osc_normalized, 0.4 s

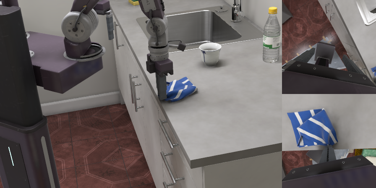R 160 -432 20, 0 0 -100, -55 -83 0, 3. L 343 -24 128, 0 0 -100, 0 -100 0, 110. Camera -1067 -1239 787, 72 53 -46, 55 -83 -9

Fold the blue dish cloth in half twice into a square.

[0.161, 0.148, 0.124, -0.006, 0.012, -0.401, 1.00, 0.000, 0.005, 0.000, 0.000, 0.000, 0.000, -1.00]
